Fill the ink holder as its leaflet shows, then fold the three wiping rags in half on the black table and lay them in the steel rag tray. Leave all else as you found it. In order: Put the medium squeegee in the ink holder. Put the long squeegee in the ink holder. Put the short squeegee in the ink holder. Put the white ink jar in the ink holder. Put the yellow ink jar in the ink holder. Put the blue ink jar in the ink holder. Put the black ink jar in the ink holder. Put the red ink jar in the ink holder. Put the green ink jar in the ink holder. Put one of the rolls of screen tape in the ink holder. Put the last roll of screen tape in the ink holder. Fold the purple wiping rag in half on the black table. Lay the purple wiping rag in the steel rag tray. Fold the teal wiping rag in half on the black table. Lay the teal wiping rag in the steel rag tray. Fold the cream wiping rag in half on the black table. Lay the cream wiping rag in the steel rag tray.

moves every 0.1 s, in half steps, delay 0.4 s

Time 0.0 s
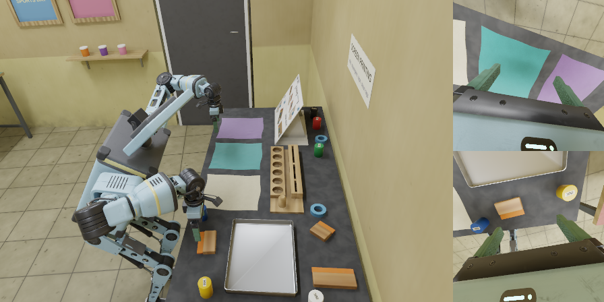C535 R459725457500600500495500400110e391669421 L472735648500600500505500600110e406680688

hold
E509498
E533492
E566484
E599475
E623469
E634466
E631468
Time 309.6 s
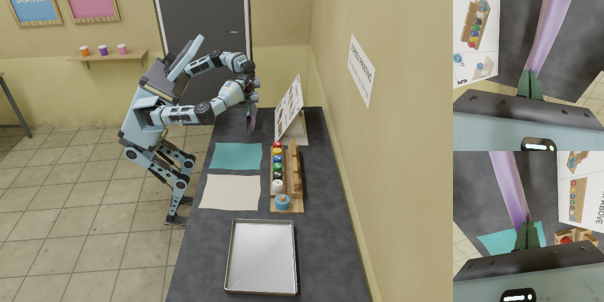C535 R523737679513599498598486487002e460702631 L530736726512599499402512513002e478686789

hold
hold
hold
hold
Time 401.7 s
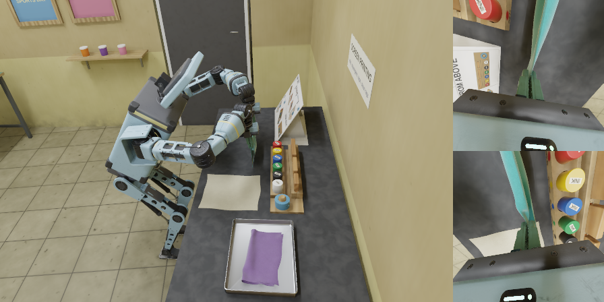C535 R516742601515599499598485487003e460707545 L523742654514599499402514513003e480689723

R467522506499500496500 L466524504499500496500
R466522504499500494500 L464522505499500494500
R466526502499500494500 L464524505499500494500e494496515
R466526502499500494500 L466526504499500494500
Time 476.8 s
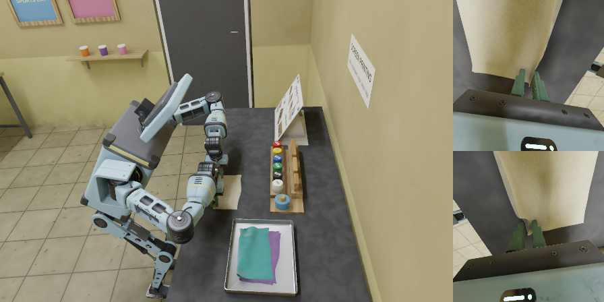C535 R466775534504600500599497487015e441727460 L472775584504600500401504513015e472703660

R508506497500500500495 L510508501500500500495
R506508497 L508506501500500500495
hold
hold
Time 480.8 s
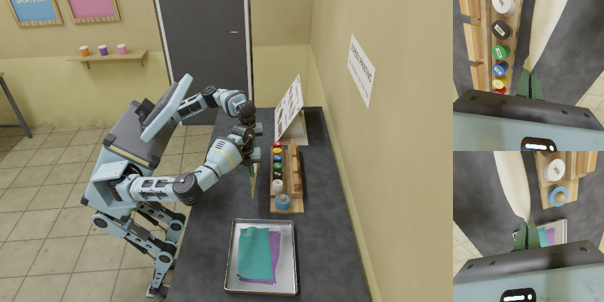C535 R512728528513599498598487487002e451698479 L519728578513599499402513513002e471686644

R500500500
hold
hold
hold
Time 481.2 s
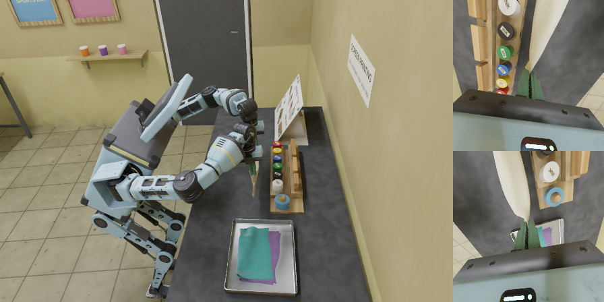C535 R514726528514599498598486487002e452696481 L521726577514599498402514513002e471685642

hold
hold
hold
hold
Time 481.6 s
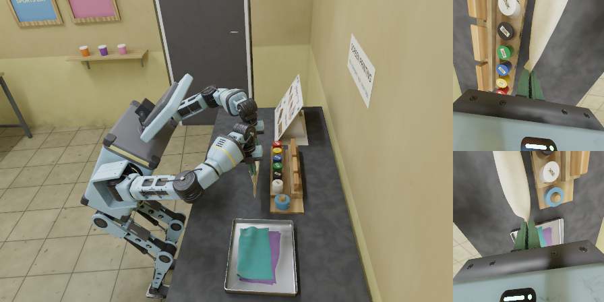C535 R514726528514599498598486487002e452696481 L521726577514599498402514513002e471685642

hold
hold
B501498500
B501494500
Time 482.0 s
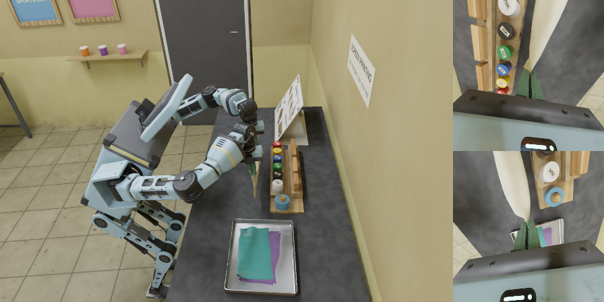C535 R514726528514599498598486487002e452696481 L521726577514599498402514513002e471685642

L502500498 B502491500
B503488500
B504484500
B505481501
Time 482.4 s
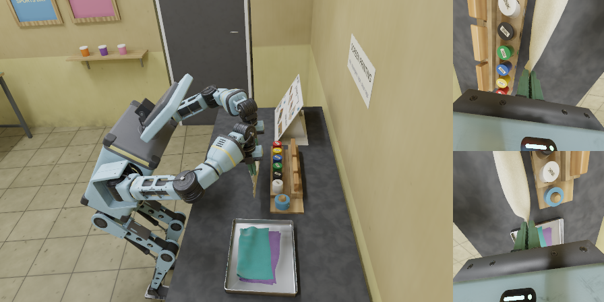C535 R514726527514599498598486487002e452696480 L521726577514599498402514513002e471685642

B506478501
B506475500
B507473500
B507471500
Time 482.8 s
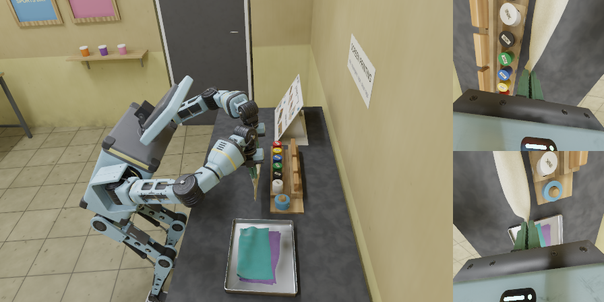C535 R515726521514599498598486487002e452696475 L522726571514599498402514513002e472685636

B508469501
B509467501
B509465501
B509464500
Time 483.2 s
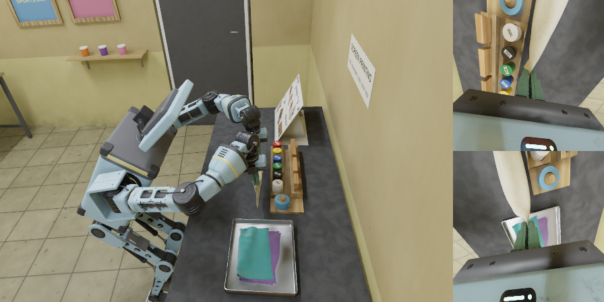C535 R516726509514599498598486487002e454696464 L523726559514599498402514513002e473685626

B509463500
B509462500
B510462501
B510462501
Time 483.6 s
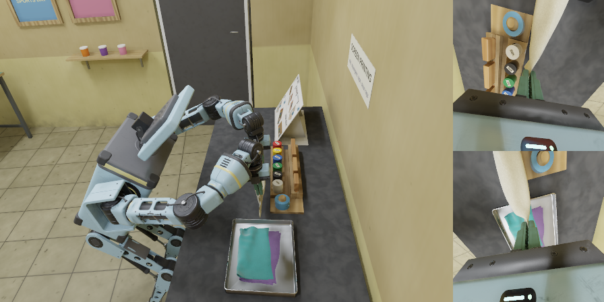C535 R518726494513599498598486487002e456696449 L525726544514599498402514512002e474685611

B510462501
B509462501
B509463500
B509464500
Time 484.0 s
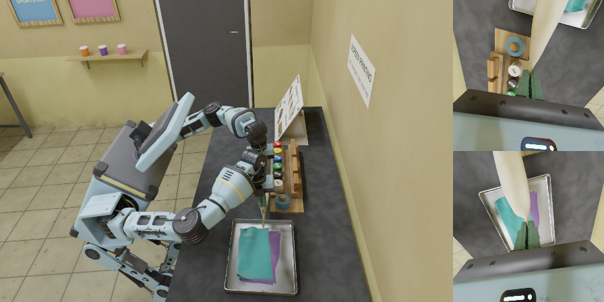C535 R520726477514599498598486487002e457696432 L527726527514599498402514512002e476685594

B509466500
B508468501
B508470501
B507472501
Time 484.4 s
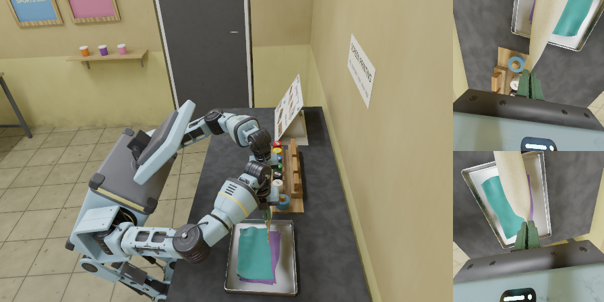C535 R522726462514599498598486487002e460696415 L528726512514599499402514512002e478685577

R500500500 B507474500
B506477500
B505480500
B504483500
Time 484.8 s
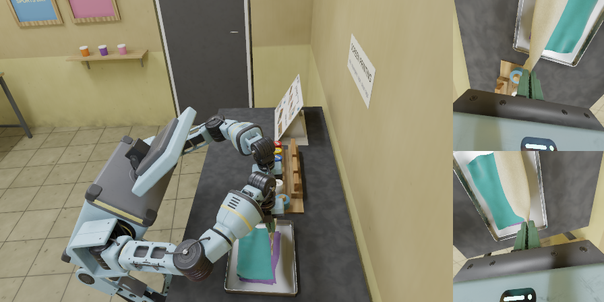C535 R524726448514599498598486488002e462696401 L530726498514599499402514512002e480685562

B503486500
B503489500
B502492501
B501496501
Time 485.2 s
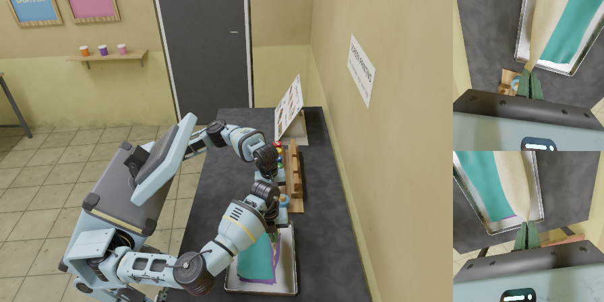C535 R525726436514599498598486488002e463696390 L531726486514599499402514512002e481685551

hold
hold
hold
hold
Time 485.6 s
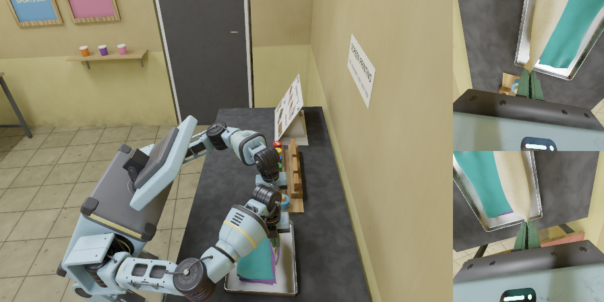C535 R526726432514599498598486488002e463696385 L532726482514599499402514512002e481685546

hold
hold
hold
hold
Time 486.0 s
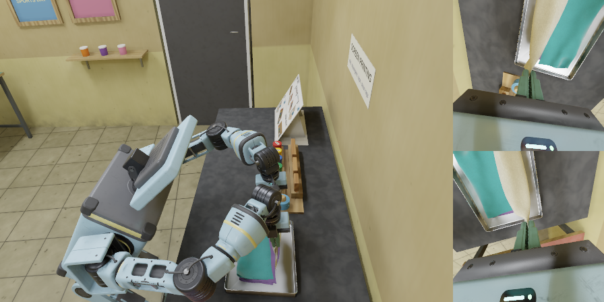C535 R526726432514599498598486488002e464696385 L532726482514599498402514512002e481685546

hold
hold
hold
R502504500 L502504500
R504510499 L504510501
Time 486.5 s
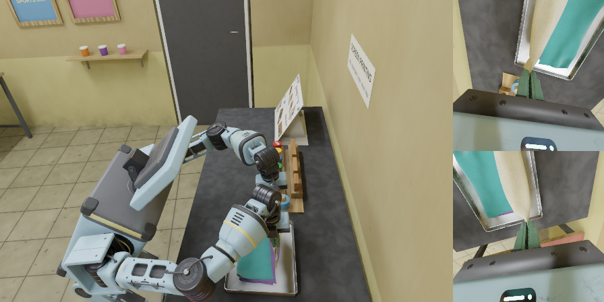C535 R526726432514599498598486488002e464696385 L532726482514599499402514512002e481685546

R506518499 L506518501
R508524499 L508524503500502500500
R508528499 L510530503
R504530499500502498500 L508532501
R500532500 L502530500500502498500
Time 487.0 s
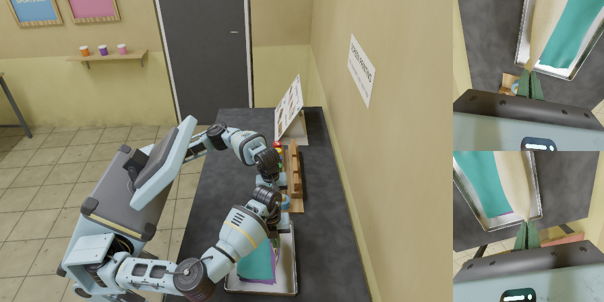C535 R526727432514599498598486488002e464697385 L532727482514599499402514512002e482685546

R494530499 L494526501
R488526502502500498500 L488524504500500498500
R484524502501500496500 L484522504499500496500
R482520504499500496500 L480520503499500496500
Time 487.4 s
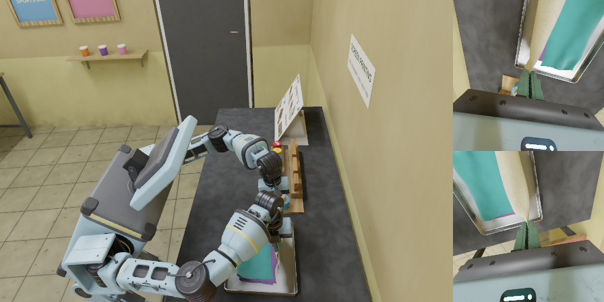C535 R527733432514599498598486487002e464700384 L534733483514599499402514513002e483688546

R478518505499500496500 L476520503499500496500
R476518505499500496500 L476518503499500496500
R474518503499500496500 L474518503499500496500
R472518504499500496500e492504481 L472518506499500496500
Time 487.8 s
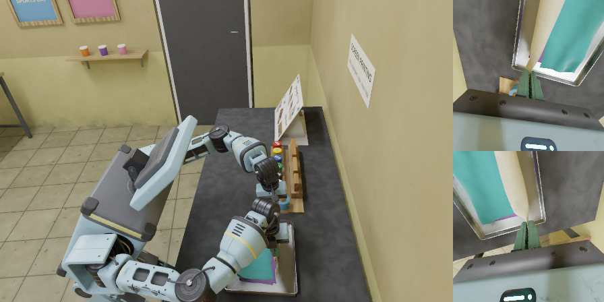C535 R526738432515599498598484487002e463704380 L532738483515599498402515513002e483691550

R472520504499500496500 L472518506499500496500
R470520504499500494500 L472520506499500494500e495498521
R470522504499500494500 L472520504499500494500
R472524504499500494500 L470522502499500494500
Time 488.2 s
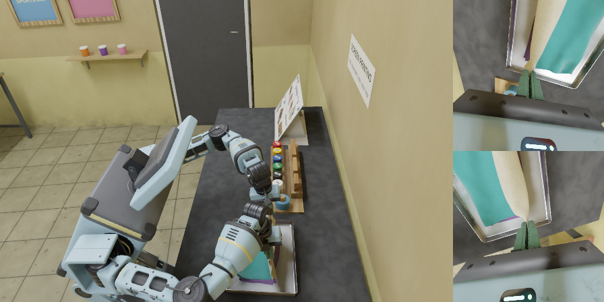C535 R520743433519598498597481487002e462707376 L527743484519598498403519513002e482692555

R474524503499500494500 L470524504499500494500
R474524501499500494500 L472524502499500494500
R472526504499500494500 L474522503499500494500
R472524504499500496500 L476522503499500494500
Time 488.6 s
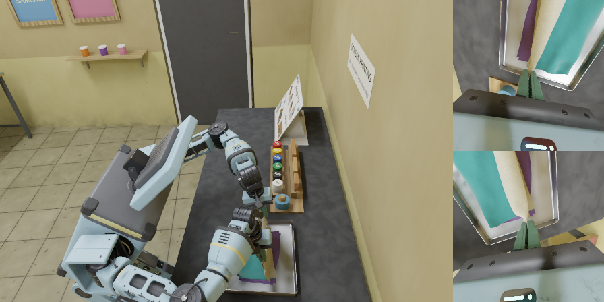C535 R513747434523597497596476487002e459708372 L520747485523597497404523513002e481692559

R474522503499500496500 L476522503499500496500
R474520505499500494500 L478522503499500496500
R476520505499500494500 L480520503499500494500
R476518503499500496500 L478516503
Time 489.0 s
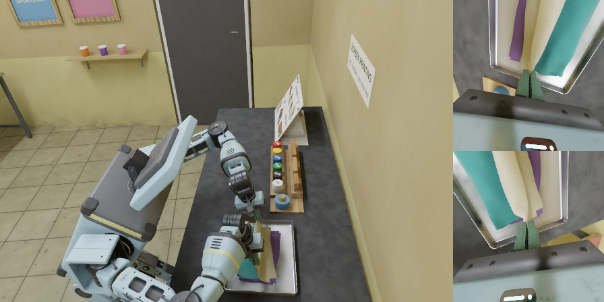C535 R507753435528596496595472487002e458711368 L514752485528596497405528513002e481693562

R476518501499500496500 L478516503499500496500
R478518503499500494500 L478518503499500494500
R480518505 L476520503499500494500
R482514502499500496500 L478516503e500502502
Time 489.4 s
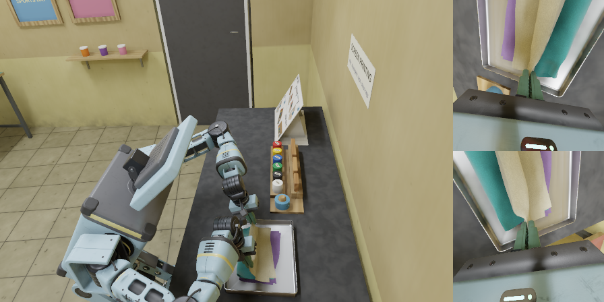C535 R502758436532595496594468487002e456714366 L509757486532595496406532513002e481695564

R484512500499500496500 L482514502500500498500e500498498
R488510500 L488510502500500498500
R492508499 L492506501500500498500
hold
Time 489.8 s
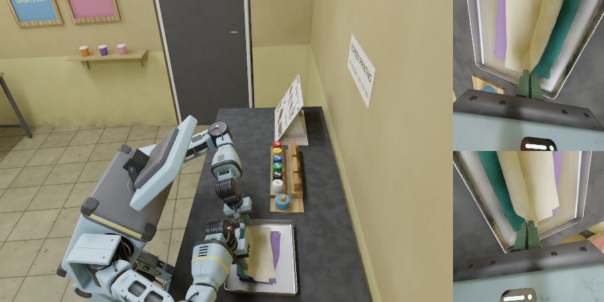C535 R497762436535594496593465487002e455716365 L504761487535594496407535512002e481696565

R498502500500500498500
hold
R500500500
R500498500500500500514 L500500500500500500515
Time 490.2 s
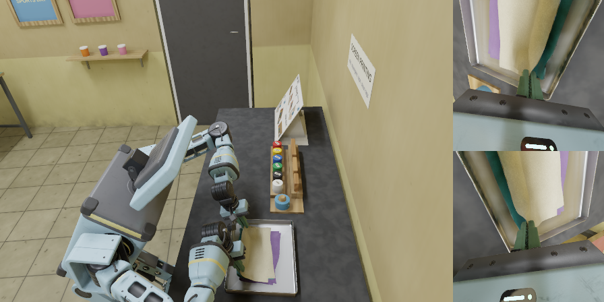C535 R494764436537593495592463487002e455718364 L501763487537593496408537512002e481696565

R500498500500500502504 L500498500500500500504
R498496500499500504510 L498496500501500504510
R496492501499500508500 L496492501499500508500
R494488503502500512513 L496490501499502510523
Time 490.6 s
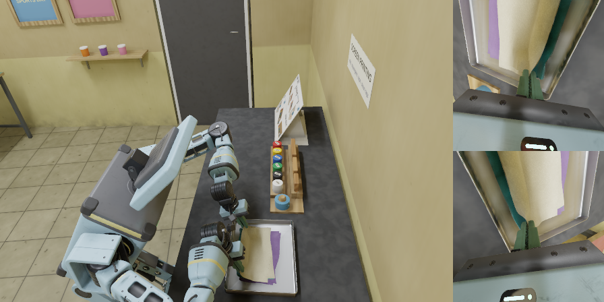C535 R494764436537593495592462487002e455718364 L501763487537593496408537512002e481696565

R494488501502500512500 L494488501501500510500
R494486501502500512510 L494486501502500512510
R494484499502500514500 L494484501502500514500
R496482499502500516507 L494482503502500514507
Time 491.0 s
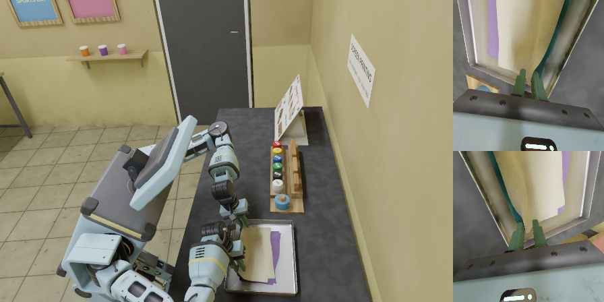C535 R493763436534594495593465488018e455717365 L501762487534594495407534512018e480696566

R498480496502500518500 L499480504502500518500
R499478494503500520508e502482504 L501478506503500520508
R499474492503500520500 L501474510503500520500
R497468490502500518512 L500470514502500518512
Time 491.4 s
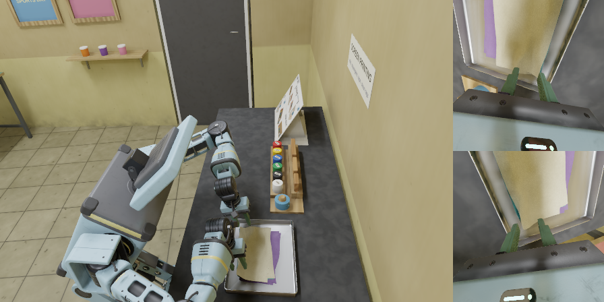C535 R492760436525597496596475487038e456715365 L499759487525597496404525513039e480695566

R492464485502500512500 L498468518504500514500
R488462483501500510512 L495466523503500510511
R488462481501500508500e491470491 L493464523501500508500
R490464483501500506500e486456488 L493468523501500506503
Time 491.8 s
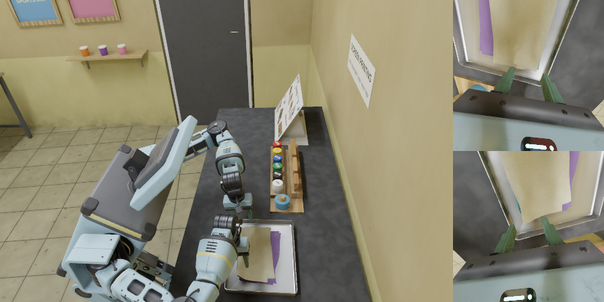C535 R492755435510599498599489487053e456712366 L499754489511599498402511513054e480694566

R495472489501500504500 L496476519501500504500
R497484494501500504500 L497484510501500504500
R498494498
R500498498500500500505
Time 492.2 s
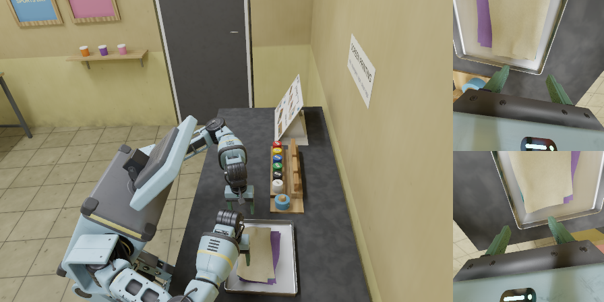C535 R489747432502600499599498487077e455708364 L498747493502600500401502513077e478692569

R500498500
hold
R500500500500500500497
hold
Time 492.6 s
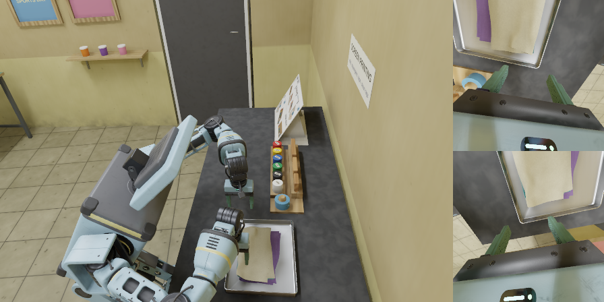C535 R488743430499600500599500487077e453704363 L498743496500600500401500513080e477691571

hold
hold
hold
hold
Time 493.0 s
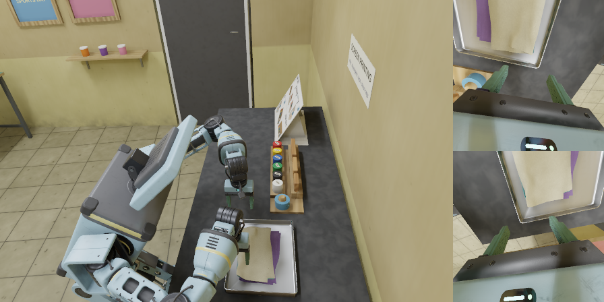C535 R488742430500600500599500487079e453704363 L498743496500600500401500513080e477691571

hold
hold
hold
hold
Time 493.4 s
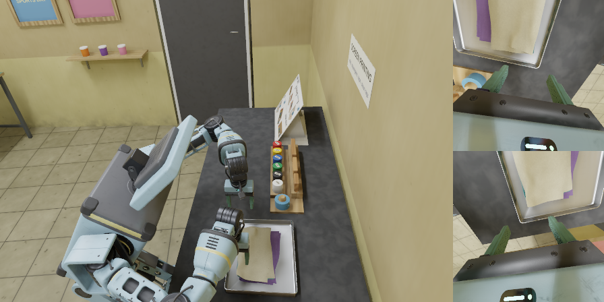C535 R488742430500600500599500487079e453704363 L498743496500600500401500513080e477691571

hold
hold
hold
hold
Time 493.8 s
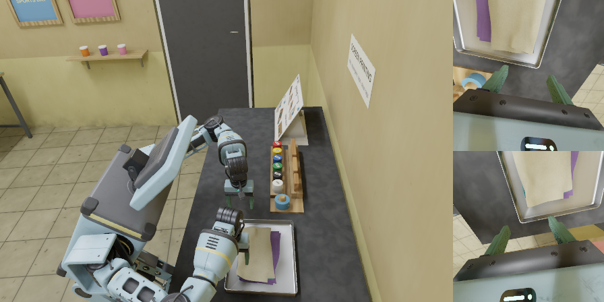C535 R488742430500600500599500487079e453704363 L498743496500600500401500513080e477691571

done
